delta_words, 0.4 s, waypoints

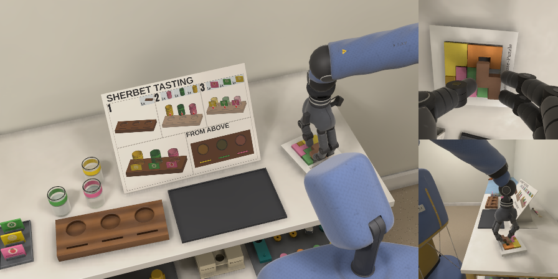R 243 1328 1270, 0 100 -1, 50 -1 -87, 31, tips 0 -27 176, 15 26 178, -15 26 178. Base. Camera 1389, -4 71 70, 100 5 0

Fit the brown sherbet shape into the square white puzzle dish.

R left 1 down 3 away 1 tipaway 0 close 15t500507498i500495498m500493498 B500500500
